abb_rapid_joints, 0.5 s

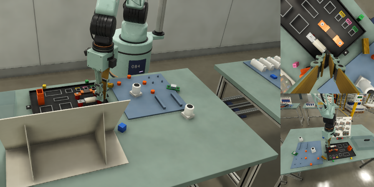R joints 33 34 110 0 36 108, 626 -395 856, 0 0 -100, -62 78 0, 13. Torso joints 5. Base. Camera 1671 -718 1617, -74 37 -56, 38 92 10
MoveAbsJ [33.5,34.0,109.7,-0.3,36.4,108.3], vmax, fine, tool0;
g_MoveTo 13.4;
Set_torso [5.0];
Set_base [0.0,0.0,0.0];

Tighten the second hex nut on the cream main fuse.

MoveAbsJ [33.9,33.5,110.9,0.0,35.8,61.1], vmax, fine, tool0;
